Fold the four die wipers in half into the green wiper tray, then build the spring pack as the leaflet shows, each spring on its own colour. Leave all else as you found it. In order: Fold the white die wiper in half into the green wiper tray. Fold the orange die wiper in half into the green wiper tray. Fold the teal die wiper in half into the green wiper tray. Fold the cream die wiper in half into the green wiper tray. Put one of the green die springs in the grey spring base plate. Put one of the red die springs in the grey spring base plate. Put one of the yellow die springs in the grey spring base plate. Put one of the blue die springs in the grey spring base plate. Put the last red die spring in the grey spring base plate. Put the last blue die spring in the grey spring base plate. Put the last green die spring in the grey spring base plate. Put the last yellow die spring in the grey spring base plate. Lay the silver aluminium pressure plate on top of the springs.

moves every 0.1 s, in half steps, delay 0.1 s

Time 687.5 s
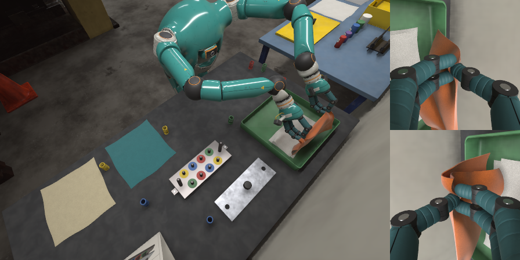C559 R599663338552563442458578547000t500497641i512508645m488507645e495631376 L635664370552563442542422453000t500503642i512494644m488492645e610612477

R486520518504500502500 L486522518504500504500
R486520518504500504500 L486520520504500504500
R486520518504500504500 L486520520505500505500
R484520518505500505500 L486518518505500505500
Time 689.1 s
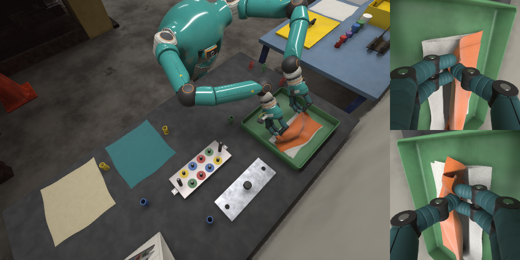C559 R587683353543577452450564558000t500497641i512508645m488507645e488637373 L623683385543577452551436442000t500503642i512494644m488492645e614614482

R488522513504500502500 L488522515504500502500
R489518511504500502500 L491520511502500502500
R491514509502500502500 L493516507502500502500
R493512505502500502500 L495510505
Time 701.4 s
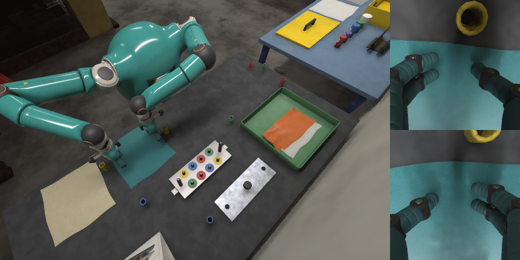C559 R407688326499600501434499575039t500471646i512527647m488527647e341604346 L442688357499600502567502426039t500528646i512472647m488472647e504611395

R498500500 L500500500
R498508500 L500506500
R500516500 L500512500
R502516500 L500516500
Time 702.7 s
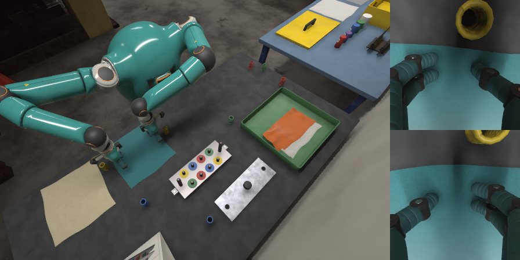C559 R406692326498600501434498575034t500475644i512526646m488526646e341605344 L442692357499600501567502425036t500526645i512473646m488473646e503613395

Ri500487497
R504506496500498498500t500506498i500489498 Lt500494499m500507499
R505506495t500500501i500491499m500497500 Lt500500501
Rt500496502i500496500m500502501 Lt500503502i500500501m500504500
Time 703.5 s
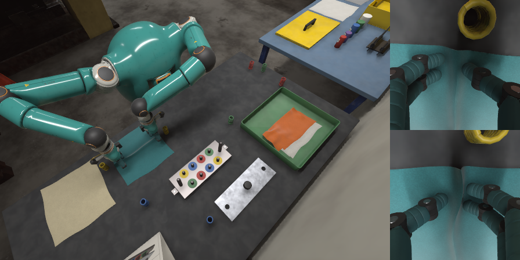C559 R406692326499600502434498575020t500483644i512522646m488518646e341605344 L442692357499600502566502425023t500517644i512480646m488476647e504613395

Rt500510497i500491498m500492498 Lt500489496i500509497m500511497
Rt500512495i500489497m500489497 Lt500487495i500511496m500513496
Rt500512495i500488497m500488497 Lt500487495i500510497m500515496
Rt500510496i500486497m500490497 Lt500488495i500510497m500515496
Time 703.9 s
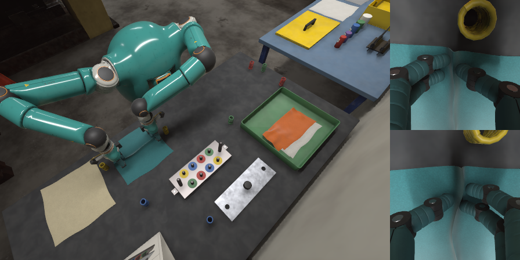C559 R406692326498600502434498575001t500494640i512518644m488508643e341605344 L442693357499600502567502425001t500506640i512489643m488487643e504613395

Rt500504499i500490498m500495499 Lt500493498i500507499m500508498
Rt500501501i500495500m500498500 Lt500497500i500505500m500503500
Rt500499501 Lt500499500i500504500m500501500
Rt500499501i500498500m500499500 Lt500499500m500501500
Rt500501501i500497500m500497500 Lt500497500m500503500
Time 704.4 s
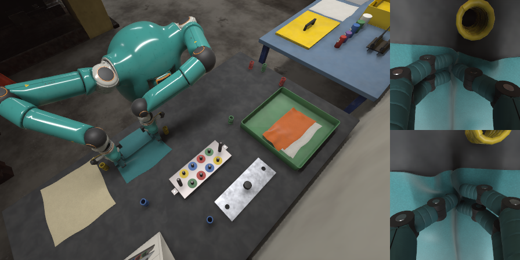C559 R406692326499600502434498575000t500494642i512512644m488508644e341605344 L442692357499600502567502425000t500505642i512489644m488488645e503613395

Rt500507498i500493499m500493498 Lt500492497i500508498m500507498
Rt500511495i500489497m500490496 Lt500488494i500512496m500510496
Rt500517490i500484494m500484493 Lt500482490i500517493m500516493
Rt500518489i500483493m500483492 Lt500481489i500518492m500517493
Rt500520488i500484493m500481491 Lt500480488i500519492m500517492
Li500520491m500518492
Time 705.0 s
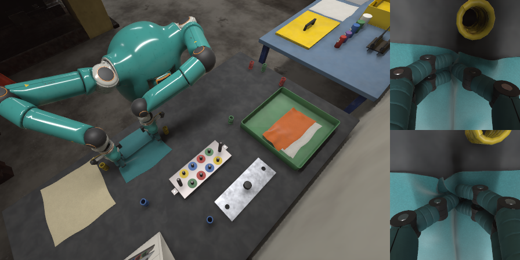C559 R406692326499600502433498575000t500496642i512508644m488508644e341605344 L442692357499600502567502425000t500505642i512489645m488489645e503613395

Lt500480487
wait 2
R502498498 L502498498
R502492498 L502494498
R502488500m500481491 L502490498
R500486500t500520487i500484492 L500486500t500479487
R500482500 L498482502
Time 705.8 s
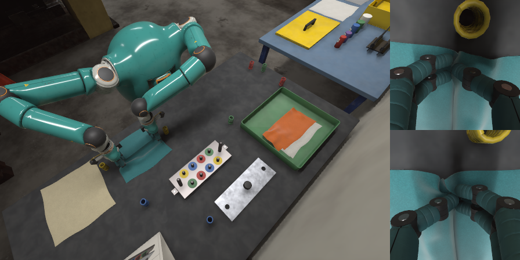C559 R407691326499600502433498575000t500496642i512508644m488507644e341604345 L443691357499600502567502425000t500505642i512489645m488489645e504612395

R500474500 L498476502
R500464500498500500500 L500464498498500500500
R500454500 L500452496
R500446502498500498500 L498442500498500498500
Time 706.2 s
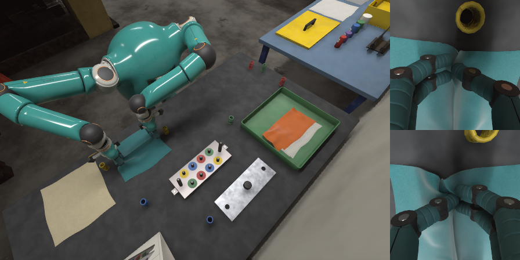C559 R407682326499600500433499575000t500496642i512508644m488507645e340602348 L442682357499600501567501425000t500504642i512489645m488490645e504607396

R500438500 L498438502
R500434500496500498500e483494522 L500434502496500496500m500517492
R502432500495500495500e483498522 L504432498495500493500
R502430498495500493500 L502432498495500493500
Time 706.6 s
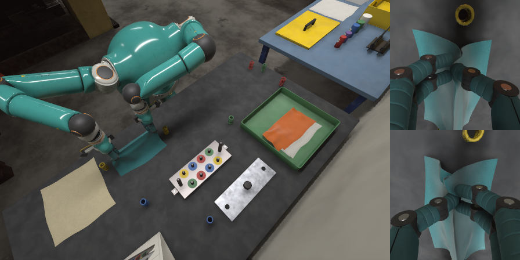C559 R407670326502600498433503575000t500496642i512508644m488507645e336600353 L442670357502600498566497425000t500504642i512489645m488490644e503599399

R504434496495500495500 L502434498495500495500
R505440495495500495500 L505440495493500495500
R507448495495500493500 L505448493493500493500i500521491
R513454495491500493500 L511456495493500493500
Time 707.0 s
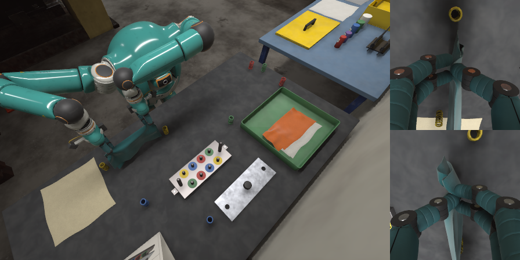C559 R408656325506600493434509574000t500496642i512508644m488507645e335600356 L443656356506600493566491426000t500504642i512489645m488490644e501591402

R520462498489500491500 L520462500491500491500i500521490
R534466502489500491500 L536466504489500489500m500517492
R545468507489502491500 L547470508487500488500t500479487
R557474509489502491500 L559474509487500490500
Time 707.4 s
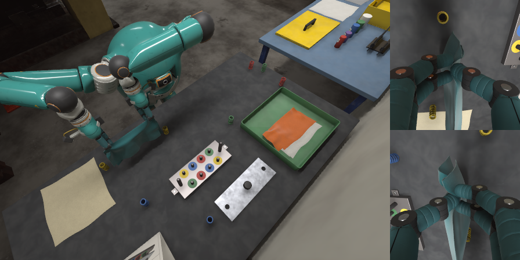C559 R414647325513598485435519573000t500496642i512508644m488507645e336601353 L449647356514598486565480427000t500504642i512490646m488491644e504585406

R566478508489500489500 L567478512489500491500
R568484508489500491500 L567484512491500491500
R563488511491500493500 L563488511493500491500
R551494508493500493500 L551494508495500493500
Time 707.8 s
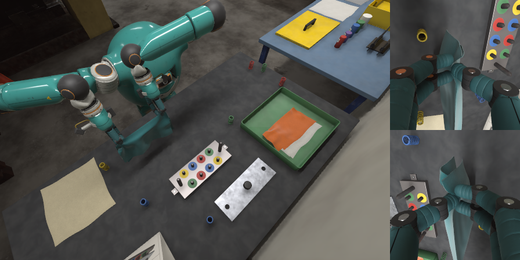C559 R428643327520595477437530572000t500496642i512508644m488507645e346605340 L463643358520595477563470429000t500504642i512490646m488491644e515581413

R538498504495500493500 L539496507495500493500
R520500502 L520498504
hold
R498500500 L500500500
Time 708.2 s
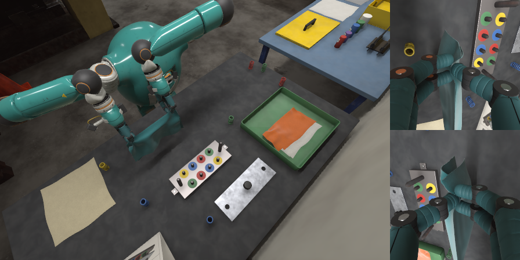C559 R435642328523594474438534571000t500496642i512508644m488507645e351607335 L470642359523594475562466429000t500504642i512490646m488491644e518580416

hold
hold
hold
hold
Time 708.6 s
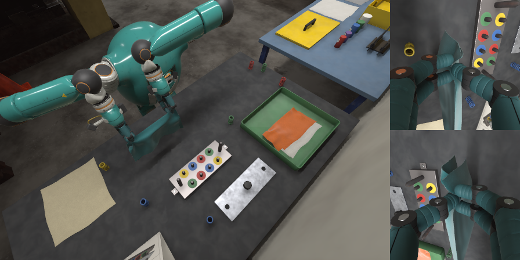C559 R435642328523594475438534571000t500496642i512508644m488507645e350607335 L470642359523594475562466429000t500504642i512490646m488491644e518580416

B500503500
B500506500
B500510500
B500514500
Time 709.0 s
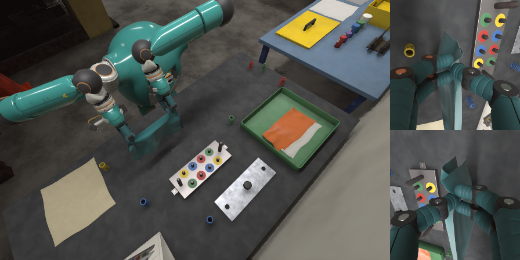C559 R436642329523594475438534571000t500496642i512508644m488507645e352607337 L471642360523594475562466429000t500504642i512490646m488491644e520580417

B500517500
B499521500
L502500500 B499524500
B500527500
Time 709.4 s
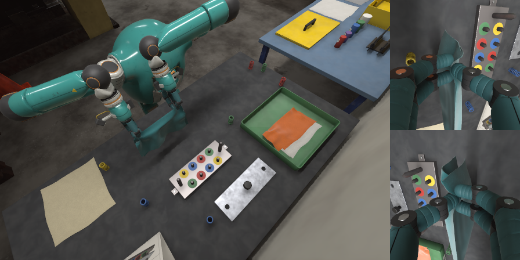C559 R442642334523594475438534571000t500496642i512508644m488507645e359607343 L477642365523594475562466429000t500504642i512490646m488491644e527580423

B500529500
B500532500
B499534500
B499535500
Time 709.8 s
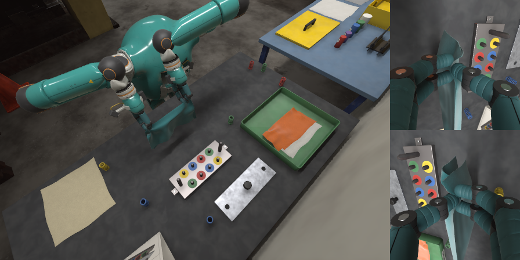C559 R453642343523594475438534571000t500496642i512508644m488507645e369607352 L488642374523594475562466429000t500504642i512490646m488491644e537580432

B499537500
B500537500
B500538500
B500538500
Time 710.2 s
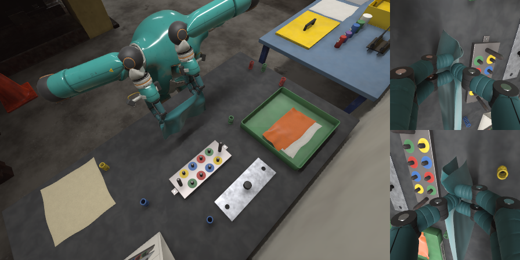C559 R465642354523594475438534571000t500496642i512508644m488507645e382607362 L500642385523594475562466429000t500504642i512490646m488491644e550580443

B499538500
B499536501
B499535501
B500534500
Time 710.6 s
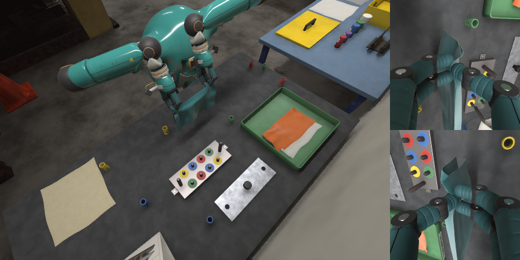C559 R478642365523594475438534570000t500496642i512508644m488507645e394607373 L513642396523594475562466430000t500504642i512490646m488491644e562580454

B500532500
B500530500
B500527500
B499524500
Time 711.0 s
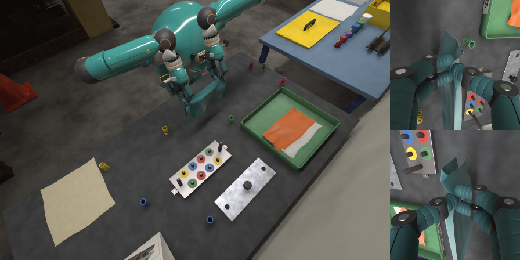C559 R488642374523594475438534570000t500496642i512508644m488507645e404607382 L523642405523594475562466430000t500504642i512490646m488491644e572580462

B499521500
B500518500
B500514500
B500510500
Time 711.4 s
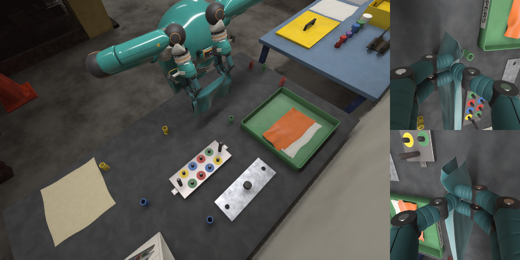C559 R495642380523594475438534570000t500496642i512508644m488507645e410607387 L531642411523594475562466430000t500504642i512490646m488491644e578580468

B500507500
hold
hold
hold
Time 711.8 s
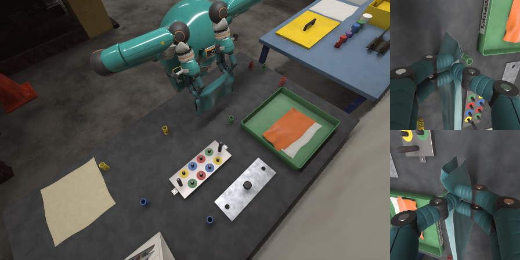C559 R497642381523594475438534570000t500496642i512508644m488507645e412607388 L532642412523594475562466430000t500504642i512490646m488491644e580580469

hold
hold
hold
R500500500 L500500500
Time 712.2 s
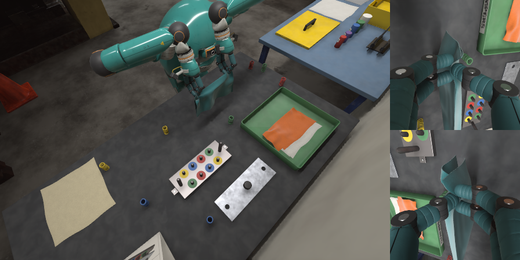C559 R497642381523594475438534570000t500496642i512508644m488507645e412607388 L532642412523594475562466430000t500504642i512490646m488491644e579580469

hold
hold
hold
hold
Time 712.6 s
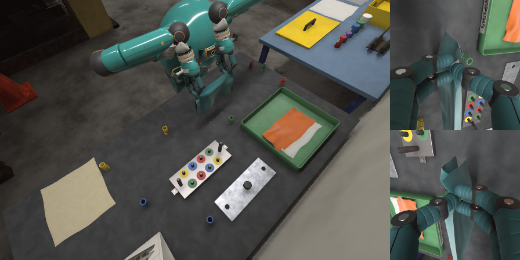C559 R497642381523594475438534570000t500496642i512508644m488507645e412607388 L532642412523594475562466430000t500504642i512490646m488491644e579580469

hold
R514498504 L514500504500500498500
R530498505498500498500 L531500508498500498500
R547500508495500495500 L549502508494500497500
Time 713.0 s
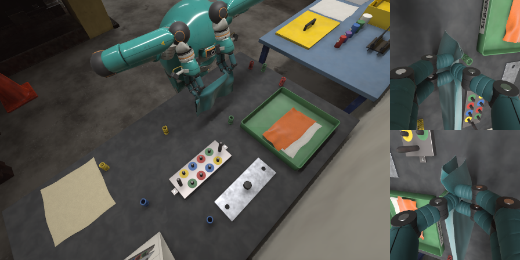C559 R500642382524594474438535570000t500496642i512508644m488507645e416608385 L535642413524594474562465430000t500504642i512490646m488491644e582580470

R559500509493500495500 L562502507495500495500
R572500508493500495500 L572500508495500493500
R578500505493500493500 L578500507493500493500
R580500503493500493500 L582498504493500493500
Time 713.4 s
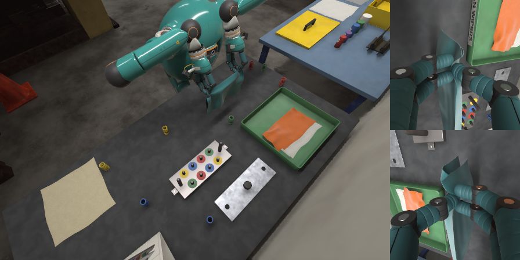C559 R512642383527591470439540568000t500496642i512508644m488507645e434613375 L548642414528591470560459431000t500504642i512490646m488491644e592581478

R580502501493500493500 L580498501493500493500
R579502499493500493500 L577500499493500493500
R575502495493500493500 L575500495493500493500
R572502488493500493500e563504493 L574500490493500493500e532508536
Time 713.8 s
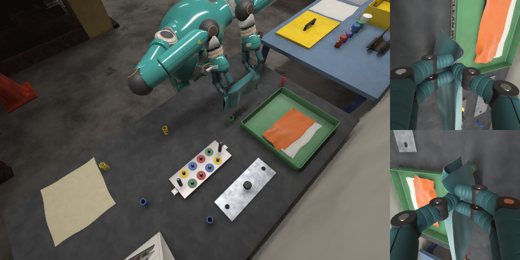C559 R530642383531588465441547566000t500496642i512508644m488507645e452617370 L565642414532588465558453434000t500504642i512490646m488491644e602584486

R570502484491500493500e555502498 L572500486493500493500e527508531
R567500482491500493500 L569498482493500493500e525512525
R565502479493500493500 L567498478493500493500e522512521
R564502473493500491500m500481490 L566500473491500493500
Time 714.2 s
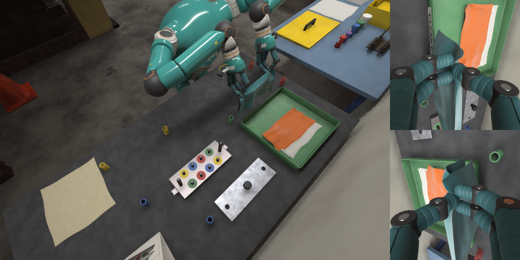C559 R546642380535585460444553563000t500496642i512507644m488507645e464617370 L581642410536585461556447436000t500504642i512490646m488491644e607586492

R562502469491500491500 L566502471491500493500
R562502467491500491500 L564502469491500491500
R565504463491500491500 L564504467491500491500
R565506459489500491500 L565506463491500491500
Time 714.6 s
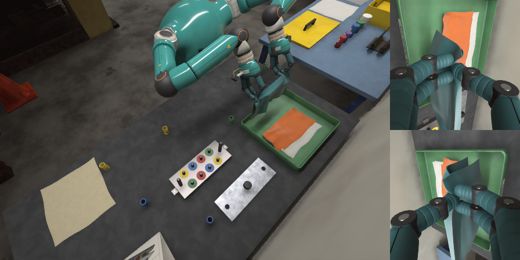C559 R560643373540580455447560560000t500496642i512507644m488507645e473620371 L595642404541580455552440440000t500504642i512490646m488491644e611590494

R565508457489500491500 L567508460491500493500
R564510455491500491500 L565508457489500493500e507516495
R564512453491500491500 L564508455489500491500
R560512453489500491500 L560510453489500491500
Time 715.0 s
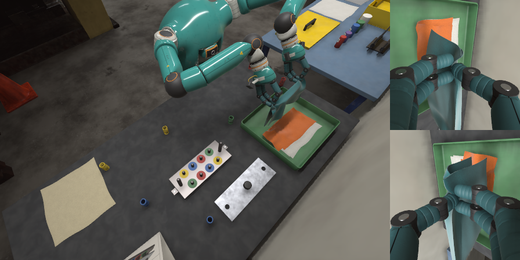C559 R575644364545574450451567556000t500496642i512507644m488507645e481622373 L610644395545574450548433444000t500504642i512490646m488491644e613594492

R556514450489500491500 L556514450491500493500
R552516448491500491500 L550516449491500493500
R547520445491500493500 L546520451491500493500
R542528447493500493500 L544528451491500493500e493524471
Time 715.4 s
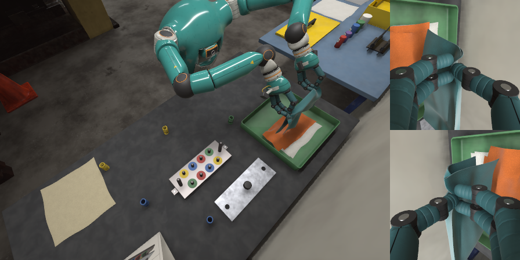C559 R589648352549567444456574550000t500496642i512507644m488507645e488626375 L624647383550567445544426449000t500504642i512490646m488491644e613600487

R540534450495500493500 L542532453493500493500
R536540454495500493500 L537536458495500495500
R531540459495498495500 L532536464494500497500
R524532467 L524532471494500497500
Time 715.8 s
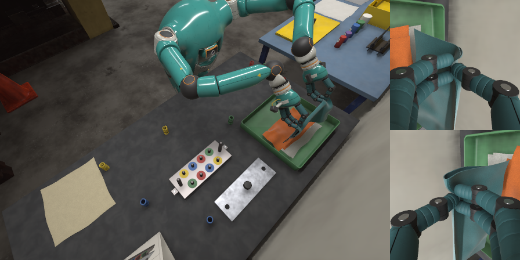C559 R596655343551564442458577548000t500496642i512507644m488507645e493631377 L631654374552564443542423452000t500504642i512490646m488491644e611607481

R517522476496500498500 L514524480
R505514489 L505514491
R496510500 L498512502
R489512507502500500500 L491512509
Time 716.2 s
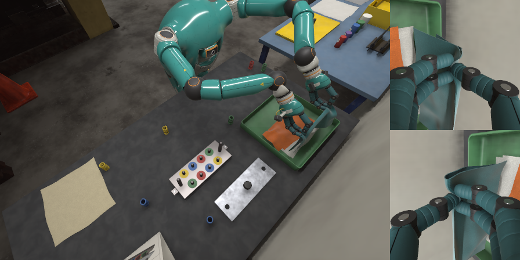C559 R599659340552562441459579546000t500496642i512507644m488507645e495633377 L634659371553562442541422453000t500504642i512490646m488491644e611610479

R488516513 L488514513502500500500
R486516515502500500500 L488516515
R486516515502500502500 L486518516502500502500
R486518516504500504500 L486520516504500504500
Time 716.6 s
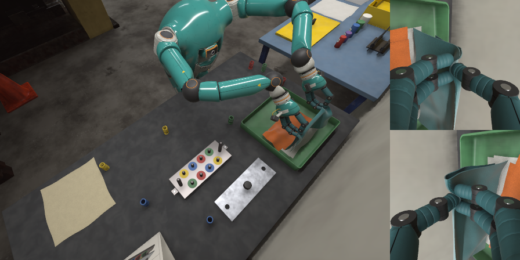C559 R597662342552563442459578547000t500496642i512507644m488507645e492635376 L632662374552563442541422453000t500504642i512490646m488491644e612610480

R484518516505500505500 L486520516505500505500
R482518518 L486518518
R482518518504500502500 L484518520504500504500
R482518518505500505500 L484520520505500505500
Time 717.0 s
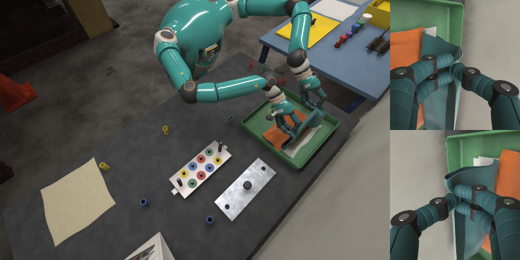C559 R593667347550566444456575550000t500496642i512507644m488507645e489636375 L628667378550566444544425450000t500504642i512490646m488491644e613611482

R484518518505500505500 L484518520505500505500e505496507
R484518518504500504500 L486518518504500504500e505496507
R484516516504500504500 L486518516504500504500e505500507
R486520516505500505500 L486522516505500505500e505504505
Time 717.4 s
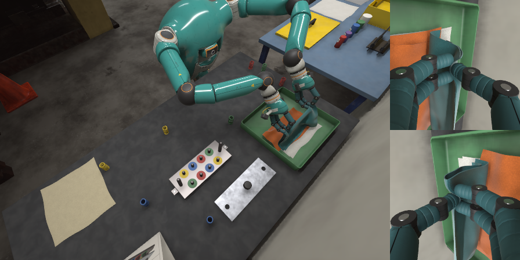C559 R589670350548569446454572552000t500496642i512507644m488507645e487637374 L625670382548569446546428448000t500504642i512490646m488491644e614611484

R486520516505500505500 L488520517506500503500e505502505
R486520518505500505500 L486520518506500503500e505502505
R486520516505500505500 L486518518505500505500e505502505
R486522516504500504500 L486520516505500505500e504500504
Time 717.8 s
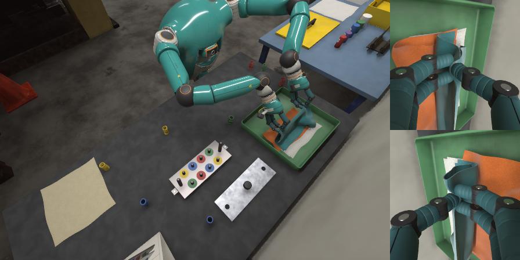C559 R586675354546573449452568555000t500496642i512507644m488507645e486639374 L621675386546573449548431445000t500504642i512490646m488491644e615611485

R486522515504500504500 L488522517505500505500
R486522515505500505500 L488520515505500505500
R486522515505502505500 L488520515504500504500
R486522516504502502500 L488520517504500504500
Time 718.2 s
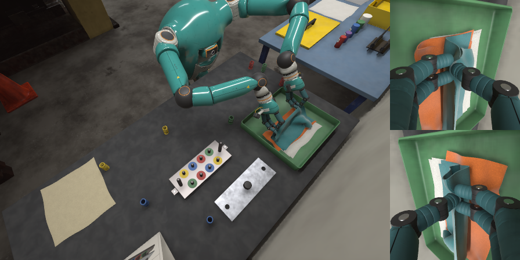C559 R583680358543576452450565557000t500496642i512507644m488507645e484641374 L618679389544576452550435443000t500504642i512490646m488491644e616612485

R486522516504500502500 L490522517
R486520513504500502500 L490520515504500502500
R490518513 L490518513
R493516509502500502500 L493516509
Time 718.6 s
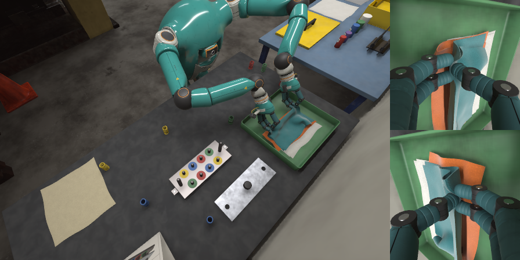C559 R580684361542578453449563559000t500496642i512507644m488507645e483643373 L616684392542578454551438441000t500504642i512490646m488491644e616614486

R495512505 L495512505502500502500
R498506504 L498506504
hold
hold
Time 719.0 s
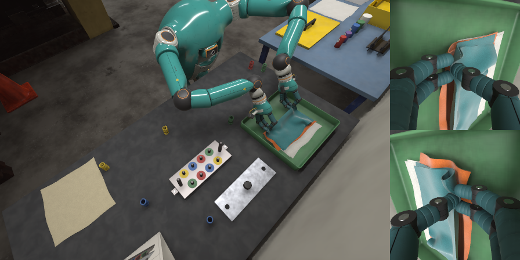C559 R579686362541578454448562559000t500496642i512507644m488507645e483643373 L615686394541579454552439441000t500504642i512490646m488491644e617614486

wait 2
Rt500518490i500486494m500483492 Lt500481489i500519491m500515493
R498498500t500508497i500493498m500492497 Lt500492496i500511496m500508498
Rt500491503i500506502m500506501 L500498500t500509502i500497500m500495501
R500496500t500486503i500510502m500510501 L500496500t500514503i500493501m500492502
R500494500t500483503i500512502m500513501 L500494502t500518503i500489501m500488502
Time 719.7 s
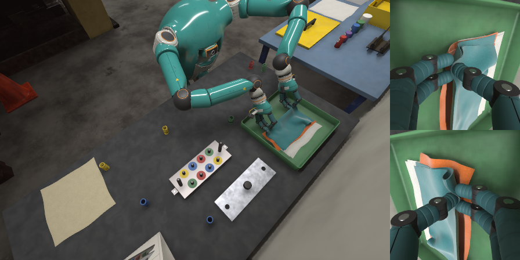C559 R579686362541579454448562559009t500487644i512513646m488513646e482643373 L615685394541579454552439440009t500513644i512487646m488487646e617614486

R500492500t500486502i500511501m500511501 L498494502i500489501m500489502
R498494504t500493501i500506501 L496494502t500507501i500494500m500494501
R495494507i500503500 L493494505t500502500
R491492511 L491492509
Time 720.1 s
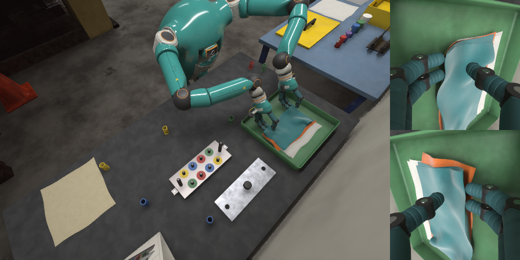C559 R578684363541579454448562559026t500478646i512521647m488521646e482643373 L614684395541579454552439440026t500523645i512479646m488479647e617613487

R488488515 L488486513
R488482515 L488480515
R488476513e498492498 L488476515e499478508
R486464515504500502500t500499500i500501500m500501500e496472496 L486466516502500502500t500502500i500498500m500498500e497470510
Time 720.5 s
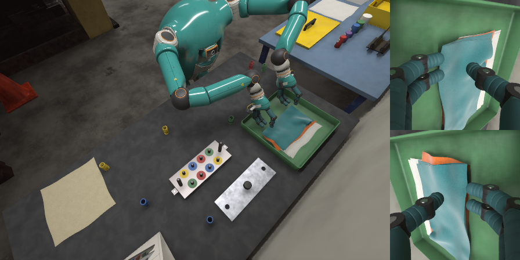C559 R576681366541578454448562559027t500477646i512521647m488521646e481641372 L612680397541579454552438441026t500522645i512479646m488479647e617610489

R483450522507500507500 L482448520507500505500
R483438526509502509500t500497500i500503500m500503500 L479438522509502507500t500503500i500497500m500497500
R481438528511502509500 L477440524511502509500
R475450523509502509500 L476450519509502509500i500498500m500498500
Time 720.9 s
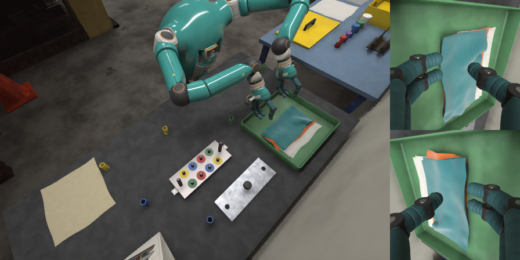C559 R572669372536583459446555563031t500475646i512524647m488524646e481633372 L607668402537583459554445437032t500525645i512476646m488477647e617603493

R472470517507502507500 L472470515507502507500
R462482512507500505500t500499500i500501500m500501500 L464484514507500505500t500501500i500498500m500498500
R450482512507500507500i500501500m500501500 L452482515507500505500i500499500
R438478515509500509500t500498500i500502500m500502500 L438480515509500507500t500502500i500498500e480474484
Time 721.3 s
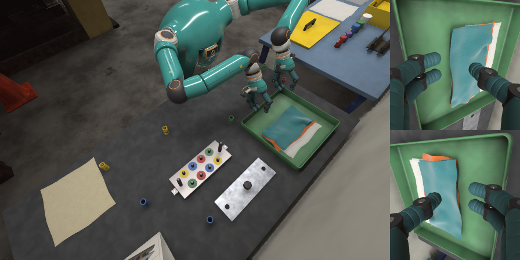C559 R563663375532587463443549566033t500474646i512525647m488525647e477629371 L599663406532587463556451433034t500526645i512475647m488475647e615599493

R432476516511500509500 L428480516511500509500i500499500e476474479
R426480516511500509500t500498500i500502500m500502500 L426480516511500509500t500502500i500498500m500498500
R422484515511500509500 L426484514511500509500
R420488515513500510500 L424488509513500510500
